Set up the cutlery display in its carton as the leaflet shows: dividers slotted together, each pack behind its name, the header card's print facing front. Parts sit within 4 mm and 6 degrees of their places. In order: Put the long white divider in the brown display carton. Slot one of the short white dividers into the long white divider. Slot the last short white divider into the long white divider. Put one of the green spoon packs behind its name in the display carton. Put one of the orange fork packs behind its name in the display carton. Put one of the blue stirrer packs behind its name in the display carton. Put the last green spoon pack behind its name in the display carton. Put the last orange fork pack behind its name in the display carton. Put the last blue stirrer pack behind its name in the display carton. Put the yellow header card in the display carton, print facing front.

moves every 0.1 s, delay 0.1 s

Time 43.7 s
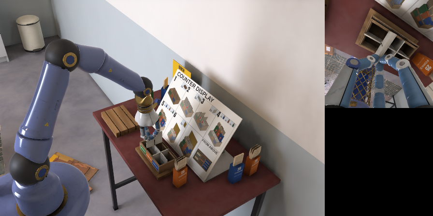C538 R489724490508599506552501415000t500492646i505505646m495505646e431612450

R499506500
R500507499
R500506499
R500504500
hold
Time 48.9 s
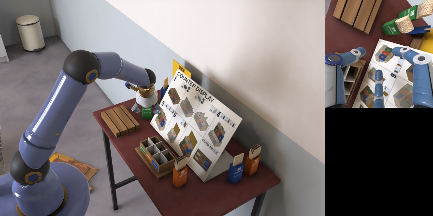C538 R486712524499588548587477544062t500461647i534519647m466519647e447614438

R498500523509476487500
R498501523509476487500
R498502523509477486500
R499504524510477485500
R499505525510478484500
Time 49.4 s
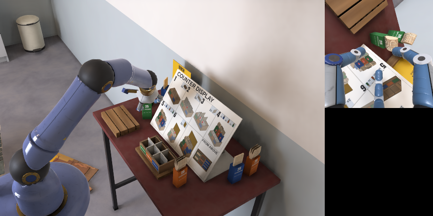C538 R485713537496580560548449571062t500461647i534519647m466519647e456620437

R499507526510478484500
R498509526510479484500
R498511525509481485500
R497510523508484487500
R497509517506489491500
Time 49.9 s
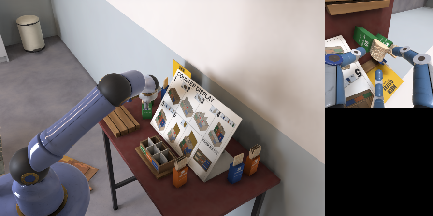C538 R484717551492571570503430571062t500461647i534519647m466519647e467632438

R499506511504494494500
R499503505
hold
R500500500500500500500
hold
R500501500
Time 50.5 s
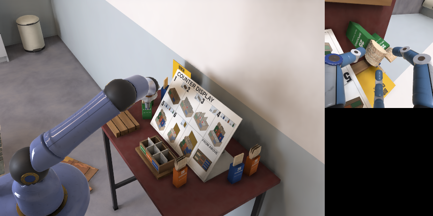C538 R483719555491568573492427568062t500461647i534519647m466519647e470638440

R500506499
R501511497500499500500
R501514498
R500513499
R500508499
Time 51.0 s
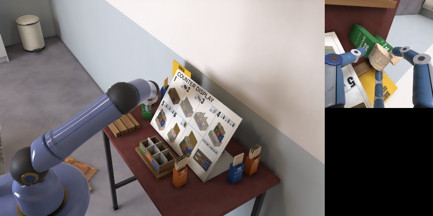C538 R484723555491568573492427568062t500461647i534519647m466519647e472641440

R500503499
hold
hold
Ri491495500m509495500
Ri491495501m509495501
Ri491495501m509495501
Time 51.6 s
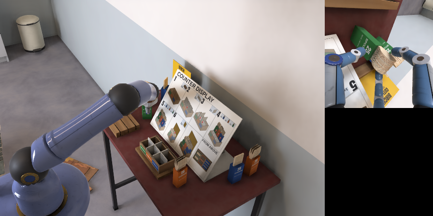C538 R484725554491568572492427568056t500461647i530517647m470517647e473642440

Ri490495500m509494500
Ri490494500m510494500
Ri489494499m511494499
Ri488495498m512495498
hold
Ri489496497m512496497
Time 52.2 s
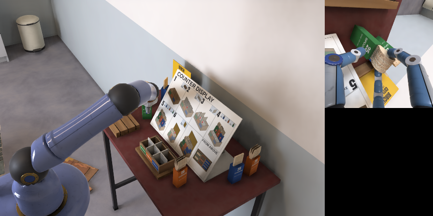C538 R484724554491568573492427567049t500461647i525513650m473513650e473642440

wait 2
R500498500
R500493500
R500486501
R500481500
R500483500
R500488500
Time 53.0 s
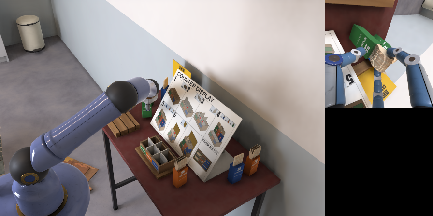C538 R484720555491568572492427568048t500461647i526511650m473511650e471639439

R500494500
hold
hold
hold
R497495497499502500500
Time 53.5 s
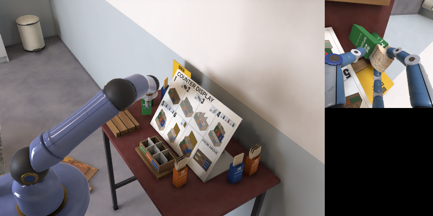C538 R484717555491568572492427568048t500461647i526511650m473511650e470637439

R494491493497505499500
R490485486495510499500
R490481480493515499500
R494480473492520499500
R499481470492524499500
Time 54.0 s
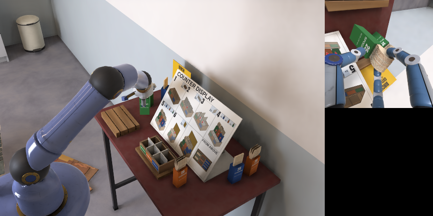C538 R481711549501573569500431573048t500461647i526511650m473511650e459624439

R505484469494525499500
R509487470495524498500
R512491471497523498500
R512493474499521497500
R512496475500519497500
